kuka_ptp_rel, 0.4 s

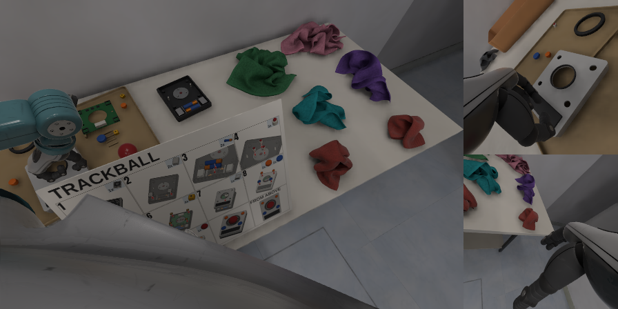R joints -7 53 27 130 54 -84 19, 392 -410 189, 0 0 -100, 100 0 0, 96, tips 15 -12 123, 21 106 124, 4 106 125. L joints -39 74 16 128 54 -106 168, 206 487 61, 6 -3 -100, 70 -71 6, 10, tips 17 -29 107, 18 -65 108, 6 -43 74. Torso joints 328. Base. Head 20 60. Camera 124 23 567, 47 17 -87, 34 -94 0

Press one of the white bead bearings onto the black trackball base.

R: PTP_REL {A1 0.06, A2 0.02, A3 -0.19, A4 -0.16, A5 -0.06, A6 0.11, A7 -0.03}
L: PTP_REL {A1 -17.94, A2 -23.68, A3 20.24, A4 4.20, A5 -18.41, A6 -2.73, A7 -21.44}
L: GRIP(9.3)
